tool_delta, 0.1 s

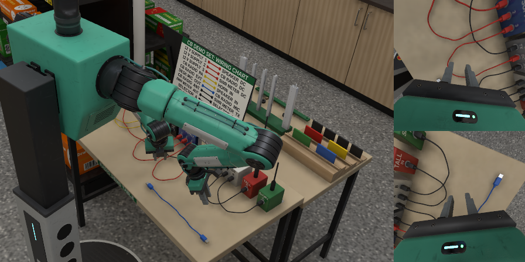R 122 1242 1223, 35 94 -2, -27 8 -96, 29. L -66 1244 1445, 3 94 34, 99 -7 12, 29. Base. Camera 1335, 4 60 80, 100 -7 0

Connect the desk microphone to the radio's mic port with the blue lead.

R510540505491501516500 L475485494509501484500 B500500500
